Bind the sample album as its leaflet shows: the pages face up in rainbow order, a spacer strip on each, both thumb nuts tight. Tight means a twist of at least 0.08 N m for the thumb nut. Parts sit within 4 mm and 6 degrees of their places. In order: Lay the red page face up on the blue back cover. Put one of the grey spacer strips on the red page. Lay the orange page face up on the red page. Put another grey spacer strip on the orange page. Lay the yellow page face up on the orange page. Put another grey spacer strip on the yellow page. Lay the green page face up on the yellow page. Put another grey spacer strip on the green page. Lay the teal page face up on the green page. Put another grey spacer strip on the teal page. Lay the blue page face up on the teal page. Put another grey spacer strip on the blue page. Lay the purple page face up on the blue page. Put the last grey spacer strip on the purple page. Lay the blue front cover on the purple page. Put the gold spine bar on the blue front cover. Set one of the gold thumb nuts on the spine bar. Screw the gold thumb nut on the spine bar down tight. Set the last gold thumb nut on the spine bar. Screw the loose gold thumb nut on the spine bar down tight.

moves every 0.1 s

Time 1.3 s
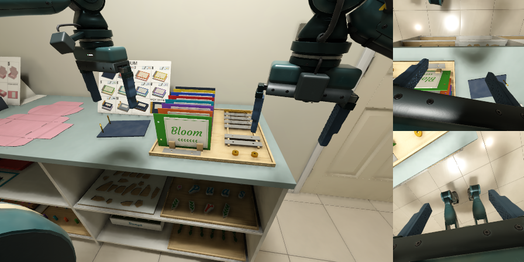C532 R542540317500600500593500463110e594518275 L445535350499600499407499536110e396492293 E521532

hold
R500498500 L500498500
R500492500e500492500 L500492500e500492500
R500484500e500483500 L500484500e500483500
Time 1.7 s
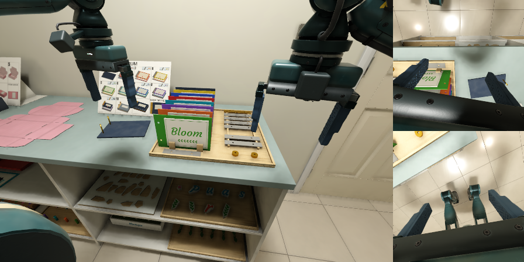C532 R542540317500600500593500463110e594519275 L444535350499600499407499537110e396493292 E521532

R500476500e500477500 L500476500e500477500
R500473500e499475500 L500473500e501476500
R500474500e499475500 L500474500e501476500
R500477500e500477500 L500477500e500477500
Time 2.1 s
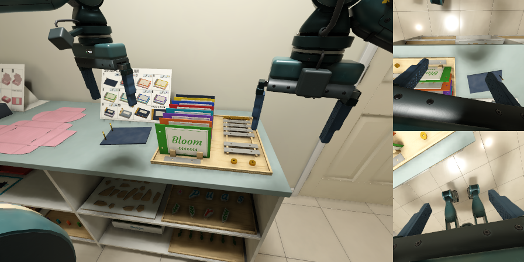C532 R542539317500600500593500463110e594518275 L444534350499600499407499537110e396493292 E521532

R500477500e500477500 L500477500e500477500
R500477500e500478500 L500477500e500477500
R500478500e500478500 L500478500e500478500
R500482500e501480500 L500481500e499479500
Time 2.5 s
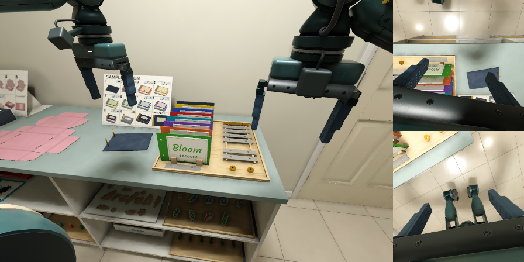C532 R542539317500600500593500463110e594518275 L444534350499600499407499537110e396493292 E521532

R500488500e502485500 L500488500e498484501
hold
hold
hold
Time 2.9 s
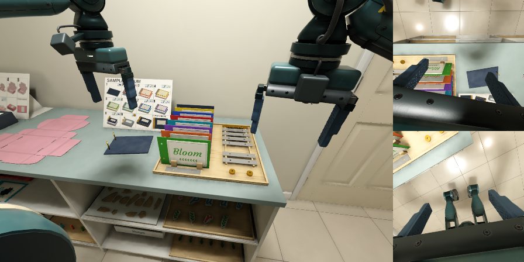C532 R542541317500600500593500463110e595518275 L444536350499600499407499536110e396493293 E521532

hold
hold
B501500501
B503502507
B507505517
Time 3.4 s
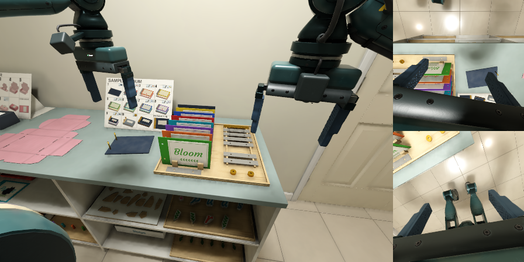C532 R541540317500600500593500463110e595518274 L444535350499600500407499536110e396493293 E521532

B512509528
B517513538
B521516547
B525518556
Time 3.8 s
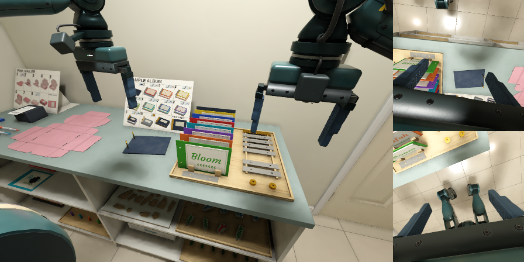C532 R542540317500600500593500463110e596518272 L444535350499600500407499536110e397493293 E521532

B528520563
B530523569
B532525575
B534526579
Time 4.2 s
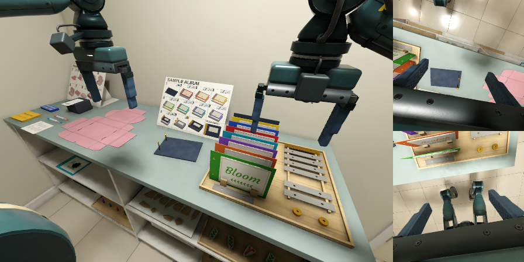C532 R542540317500600500593500463110e596518270 L444535350499600500407499536110e398493293 E521532

B535527582
B535528582
B535528582
B535528581
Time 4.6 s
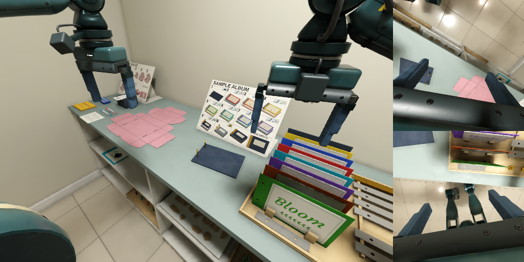C532 R542540317500600499593500463110e596518270 L444536350499600499407500536110e398493293 E521532

B533526579
B532525575
B530523569
B527521562
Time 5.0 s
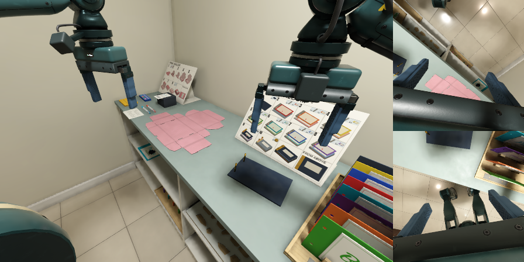C532 R542540317500600499593500463110e596518271 L444536350499600499407500536110e398493293 E521532

B524518555
B520515547
B516511538
B512508528
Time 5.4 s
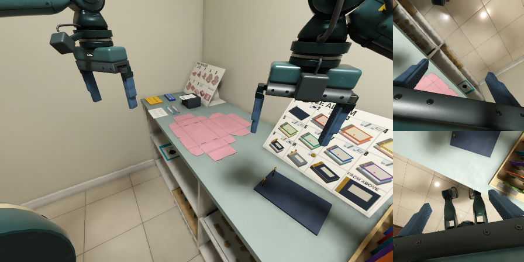C532 R542540317500600499593499463110e595518273 L444536350499600499407500537110e397493293 E521532

B508505518
hold
hold
hold
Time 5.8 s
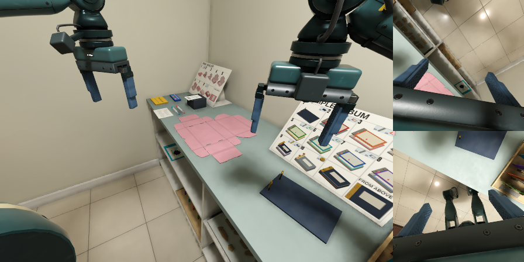C532 R542540317500600500593500463110e594518275 L444535350499600499407499537110e396493293 E521532

hold
hold
E498500
E483503
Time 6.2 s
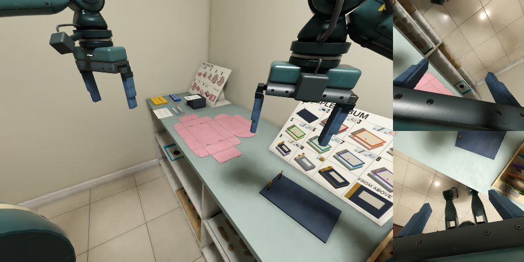C532 R541540317500600500593500464110e594518276 L444535349499600499407499536110e395493292 E521532

E456509
E421516
E390523
E368527
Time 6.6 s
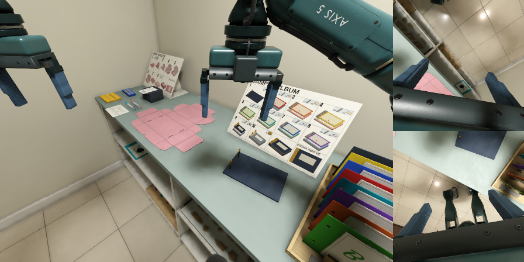C536 R511539327500600500600500496110e574517305 L408534327499600499400499504110e381491257 E502536

E359529
E365527
E385523
E417517
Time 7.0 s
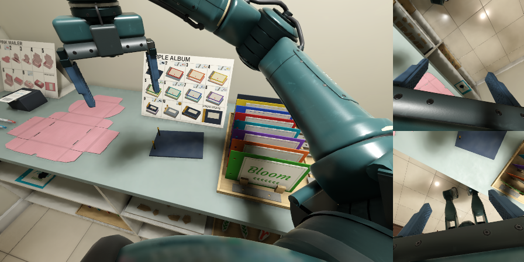C543 R458537322500600500587500549110e524515336 L371532267500600499413499451110e384489194 E471543

hold
hold
hold
hold
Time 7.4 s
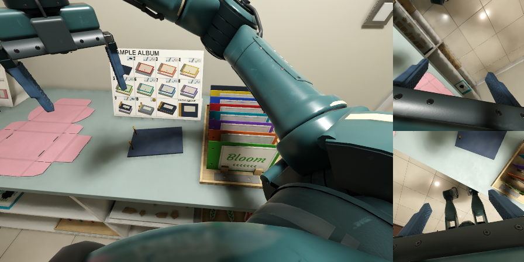C544 R448536317500600500581500558110e512514339 L368532253500600499419499441110e389489181 E464544

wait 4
R501501502499501500500
R503502506498503501500
R505503510497506501500
R507505515496508502500
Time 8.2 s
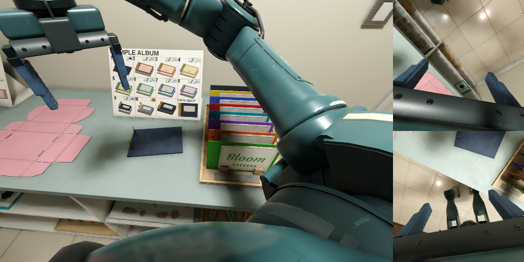C544 R449537319499600497584502555110e514515340 L368532253500600499419499441110e389489181 E464544

R509507519495510503500e521507509
R513508523493513503500e527507510
R516510526492515503500e530509510
R519512529491518503500e535514510
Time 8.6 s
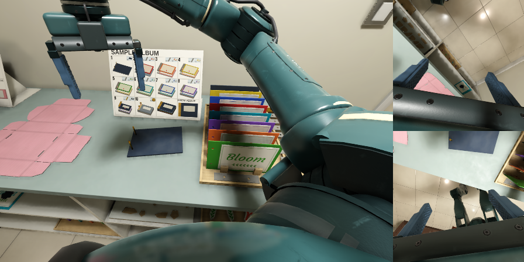C544 R454541329494599489592510538110e524519344 L368532253500600499419499441110e389489181 E464544

R522514532490520504500e539516509
R526515534489522504500e544517507
R531517535489524504500e548516504
R535518535489525504500e552516500
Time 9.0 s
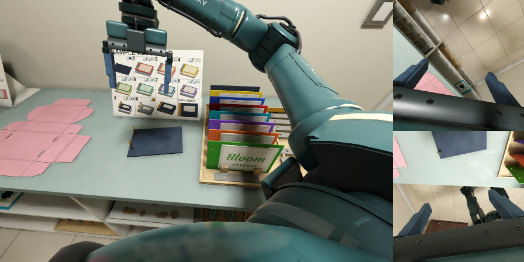C544 R465547342483596477598519505110e543526347 L368532253500600499419499441110e389489181 E464544

R538519535489526504500e552515496
R541520534489528503500e554516491
R545521532489529503500e553514487
R549520529489529503500e554513482
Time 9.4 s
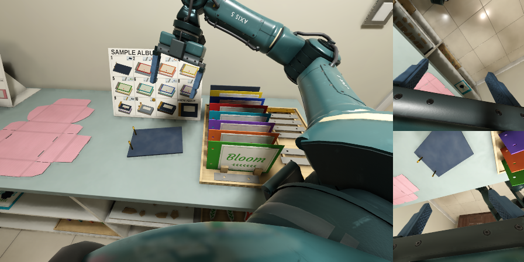C544 R483556356467590472590522463110e565532344 L368532253500600499419499441110e389489181 E464544

R552519527490529502500e553509477
R553518524491530502500
R554517521491529502500
R554516518491528502500
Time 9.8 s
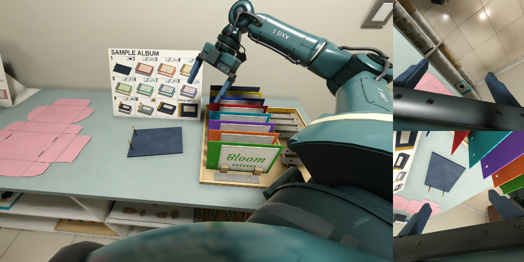C544 R505564366453585477565516426110e587536332 L368532253500600499419499441110e389489181 E464544

R554513515492528501500
R553511511494527500500
R550509508495525500500
R547508506495523501500
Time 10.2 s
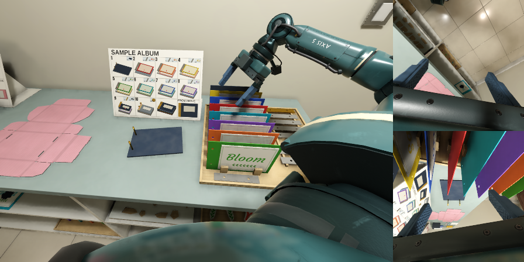C544 R528569371444582489531509405110e602534317 L368532253500600499419499441110e389489181 E464544

R544506504496521501500
R540504502497518500500
R534502500497515500500
R528502499498513500500
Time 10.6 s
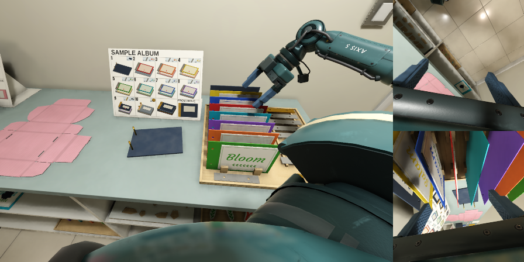C544 R544570372442582501504504400110e610531305 L368532253500600499419499441110e389489181 E464544

R523501499499511500500
R517500499499508500500
R510500500499505500500
hold
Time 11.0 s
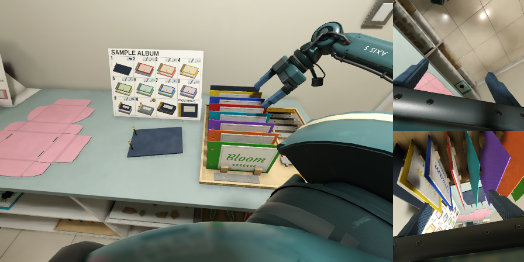C544 R552571371442581507492502400110e612530299 L368532253500600499419499441110e389489181 E464544

hold
R500500500
L499501500
L497504499501500500500
L493511498502500501500
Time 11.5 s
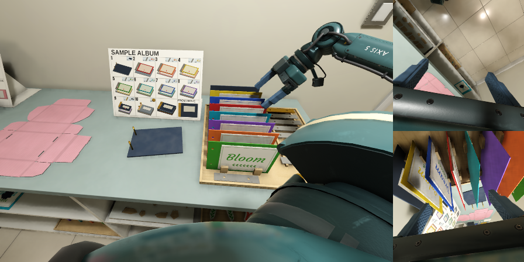C544 R552571371442582507491502400110e612530299 L367533253500600499419500441110e389489181 E464544

L489518497503501502500
L486525496504501502500e495514488
L484532495505502503500e495517485
L484539495506503504500e494522483
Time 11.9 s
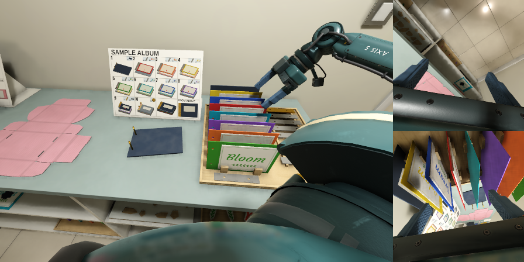C544 R552571371442582507491502400110e612530299 L362542251497600505418500443110e387495176 E464544

L485545496508505504500e493528481
L486548498509507505500e493533479
L488549501510511507500e493538478
L490546505511514510500e495541478
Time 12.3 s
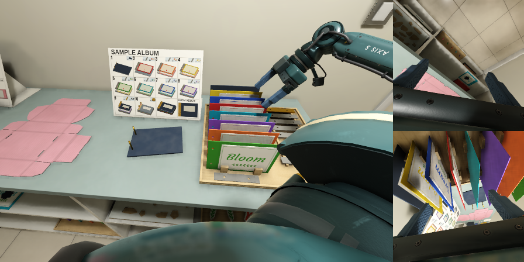C544 R552570371442581507491502400110e612530299 L356562251491598518412501452110e384508168 E464544

L492539510512518513500e497543480
L496532518513521516500e497547486
L502526528513524518500e497547490
L508520536512525520500e495545499
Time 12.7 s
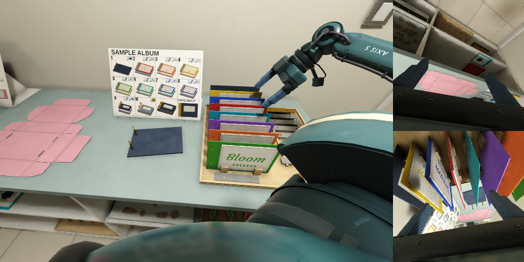C544 R552571371442581507491502400110e612530299 L355577258479589540403487479110e382528162 E464544

L513515541511525520500e494545506
L517515542508523519500e493545513
L522517544506520517500e492544521
L527519545504518516500e491539530
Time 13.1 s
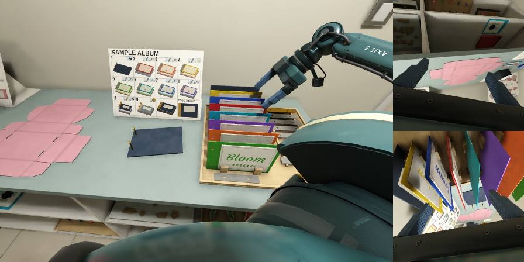C544 R552571371443582507491502400110e612530299 L362583275473576559408461508110e380547167 E464544

L533516547503518515500e492535535
L539510550503519516500e492531540
L545504551504520517500e494527544
L549497550505520519500e494518546
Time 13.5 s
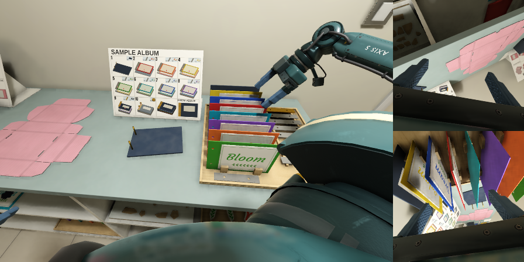C544 R552570371443582507491502400110e612530299 L379588296474567570425440530110e376560184 E464544

L551491547506519519500e496512547
L552487543507519519500e497507545
L552484538507518519500e499504544
L551483532507517518500e500500541
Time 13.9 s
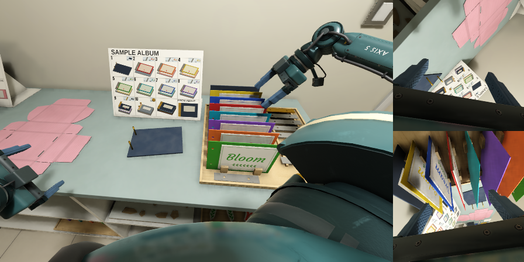C544 R552571371443582507491502400110e612530299 L401584314478553582455420540110e375564204 E464544

L548483526507516517500e501497537
L543484521507514515500e502495533
L538486516507512514500e502494528
L532488511506510511500e502493522
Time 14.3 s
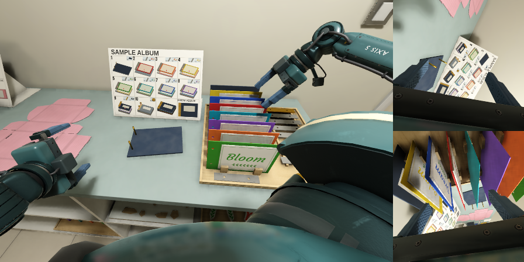C544 R552571371443582507491502400110e612530299 L419577323485540591484409537110e376562218 E464544

L525491508504508509500e502495517
L518493505503505506500e502497512
L510496503502503504500e501498507
hold
